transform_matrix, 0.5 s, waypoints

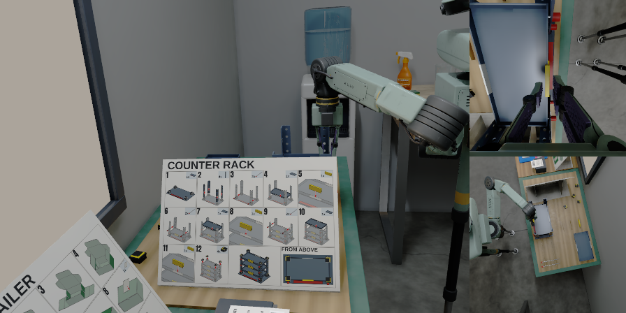R 540 50 191, 0 0 -100, -100 0 0, 18. Base. Camera 552 1264 627, 20 -92 -33, -98 -19 -7
matrix: -0.004 -1.000 -0.001 0.540 -1.000 0.004 0.003 0.050 -0.003 0.001 -1.000 0.191; gripper: 0.018
base: 0.000 0.000 0.000

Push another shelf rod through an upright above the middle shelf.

matrix: -0.005 -1.000 -0.002 0.540 -1.000 0.005 0.003 0.050 -0.003 0.002 -1.000 0.221; gripper: 0.024
